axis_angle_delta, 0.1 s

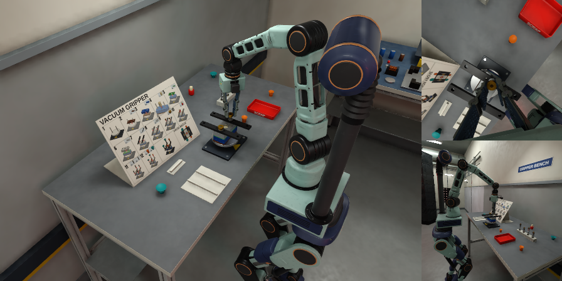R 424 -141 1008, 0 0 -100, -66 -75 0, 23. Base. Camera -143 887 1857, 41 -63 -65, -84 -55 0

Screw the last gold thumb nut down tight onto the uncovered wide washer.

position: 0.0 0.0 -0.5; gripper: 0.0
base: 0.0 0.0 0.0
